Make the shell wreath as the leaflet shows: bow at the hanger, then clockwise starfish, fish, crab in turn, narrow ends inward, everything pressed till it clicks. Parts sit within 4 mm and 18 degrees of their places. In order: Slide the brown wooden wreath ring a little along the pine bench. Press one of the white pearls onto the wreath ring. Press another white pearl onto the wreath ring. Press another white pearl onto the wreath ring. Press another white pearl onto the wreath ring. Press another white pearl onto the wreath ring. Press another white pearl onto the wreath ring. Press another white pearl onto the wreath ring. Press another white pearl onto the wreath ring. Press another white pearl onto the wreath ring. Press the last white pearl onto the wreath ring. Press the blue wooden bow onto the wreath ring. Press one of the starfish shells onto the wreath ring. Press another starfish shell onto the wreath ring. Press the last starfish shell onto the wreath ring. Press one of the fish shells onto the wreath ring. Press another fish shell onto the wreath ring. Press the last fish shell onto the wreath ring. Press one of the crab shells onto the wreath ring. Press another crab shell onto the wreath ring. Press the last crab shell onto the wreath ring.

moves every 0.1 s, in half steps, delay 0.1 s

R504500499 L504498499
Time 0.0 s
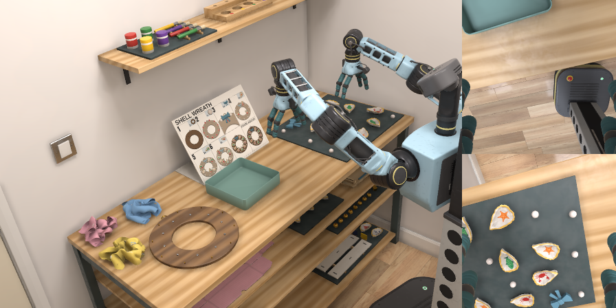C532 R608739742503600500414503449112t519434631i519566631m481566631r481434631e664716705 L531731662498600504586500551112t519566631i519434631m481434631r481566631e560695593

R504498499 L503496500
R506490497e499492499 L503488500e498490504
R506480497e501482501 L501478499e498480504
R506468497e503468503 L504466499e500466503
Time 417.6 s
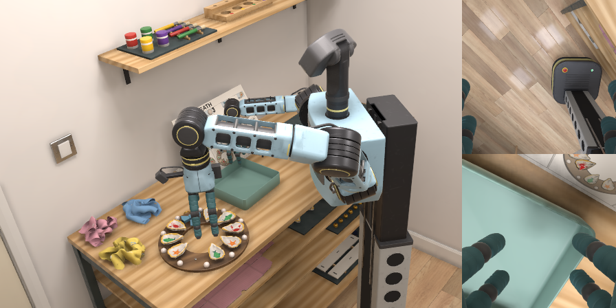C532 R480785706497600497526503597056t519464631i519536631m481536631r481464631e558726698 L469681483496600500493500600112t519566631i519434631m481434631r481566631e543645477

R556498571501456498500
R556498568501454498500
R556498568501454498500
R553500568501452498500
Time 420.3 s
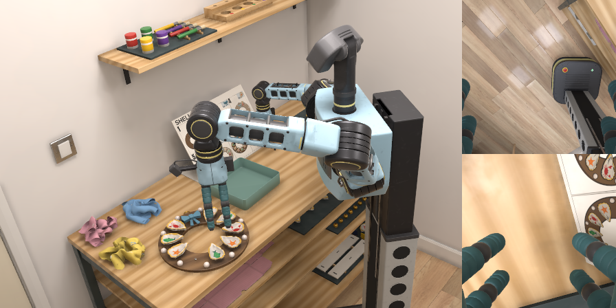C532 R516787748500600497457503590056t519464631i519536631m481536631r481464631e580722709 L480681494496600500493500600112t519566631i519434631m481434631r481566631e555645488

B453458500
B450456500
B449455500
B449455500
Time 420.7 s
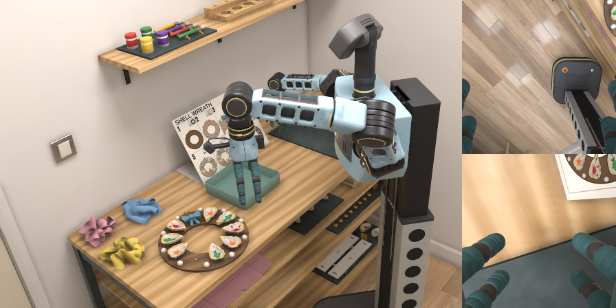C532 R534788768500600497457503590056t519464631i519536631m481536631r481464631e598722729 L499681514496600500493500600112t519566631i519434631m481434631r481566631e573645508

B451457500
B455461500
B461465500
B467471500
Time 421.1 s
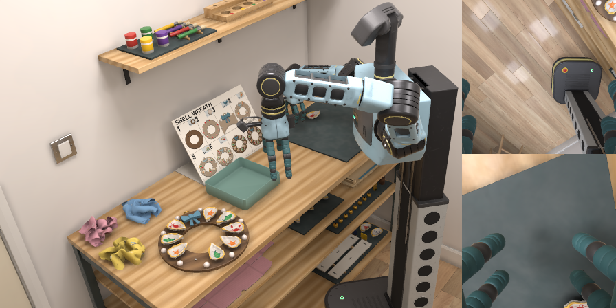C532 R551788785500600496457503590056t519464631i519536631m481536631r481464631e612722744 L515681532496600500493500600112t519566631i519434631m481434631r481566631e587645523

B474478500
B483485500
B492492500
hold
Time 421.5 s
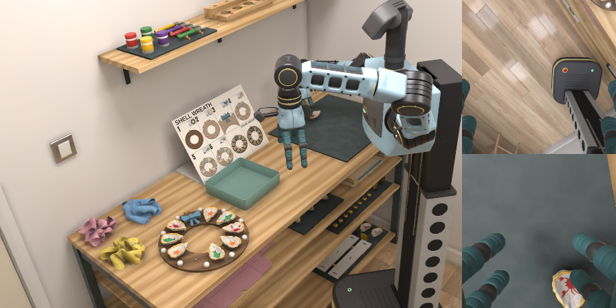C532 R560788795499600497457503590056t519464631i519536631m481536631r481464631e623722755 L525681541495600500493500600112t519566631i519434631m481434631r481566631e598645534

hold
hold
hold
hold
